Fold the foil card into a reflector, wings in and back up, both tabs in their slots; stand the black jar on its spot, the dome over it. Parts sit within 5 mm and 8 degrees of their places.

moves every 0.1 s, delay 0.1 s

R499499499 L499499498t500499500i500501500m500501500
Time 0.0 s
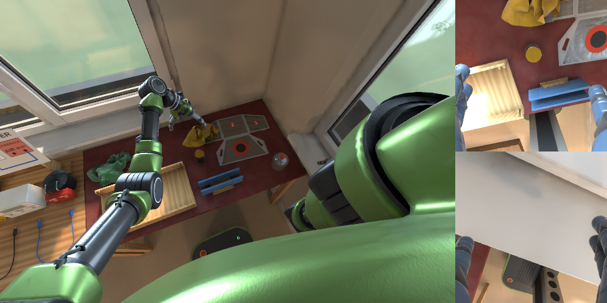C563 R620716333506599509575501433126t500425646i512574647m488574647e556655273 L452681376503600504600497504126t500575645i512426647m488426647e437632286

R492500505501496498500 L496504496502499500500t500496501i500503501m500503501
R480501515501489496500 L490512492504497500500t500487504i500510503m500510503
R468501524502482493500 L484520488506495501500t500497501i500502501m500502501
R460501529503478492500 L480524486507493501500t500488503i500509502m500509502
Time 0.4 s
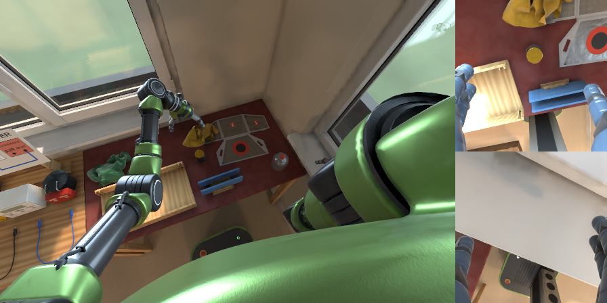C563 R617716336508599510578500438126t500425646i512574647m488574647e554655273 L450683375503600506600497505119t500568648i512432648m488432648e436633285

R457500529504476492500 L479525485508493501500t500502497i500500498m500500498
R455501528504476492500 L479524484508493501500t500502497i500500498m500500498
R455500526504476492500 L480523482508493501500t500503497i500499498m500499498
R453500524504476493500 L480522482508493502500t500499500i500501500m500501500
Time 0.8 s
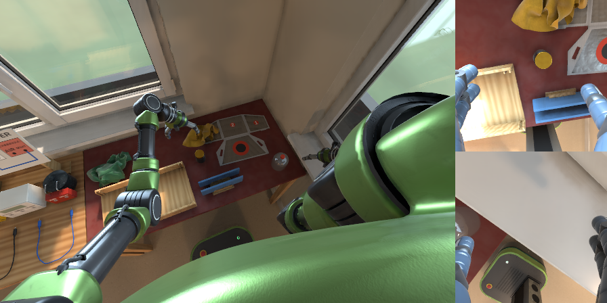C563 R605717345514598515591494459126t500425646i512574647m488574647e550656272 L445690371501599514599497512116t500567646i512434647m488434647e435640276

R452499522505475493500 L480520481508493502500t500486503i500510502m500510502
R452499520505475493500 L480518480507493502500t500498500i500501500m500501500
R451499517505475493500 L480517478507493502500t500491501i500507501m500507501
R450498515506476493500 L480517478508493502500t500502498i500500498m500500498
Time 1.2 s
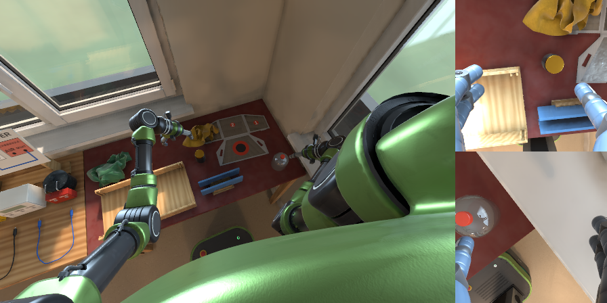C563 R591717353516596524598487483126t500425646i512574647m488574647e545656269 L438697366498598522598498519105t500560647i512438648m488438648e435646266

R450498513506476494500 L481515477508493503500t500499499i500501499m500501499
R450497511506475494500 L481513476508493503500t500500499i500501499m500501499
R449497509505475494500 L481511475507493503500t500497499i500504499m500504499
R449497507506475494500 L482511475507493503500i500504500m500504500
